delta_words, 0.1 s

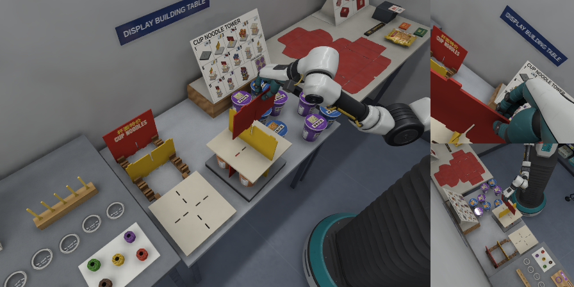R 148 576 622, -16 98 9, -72 -18 67, 0, tips 15 39 124, 23 53 125, 6 53 125, -10 43 56, -22 42 51. Base. Camera 975, 0 80 60, 100 0 0

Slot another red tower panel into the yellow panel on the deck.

R right 1 down 25 tipleft 1t501516494i499493497m500495498r500500500l501499501 B500500500
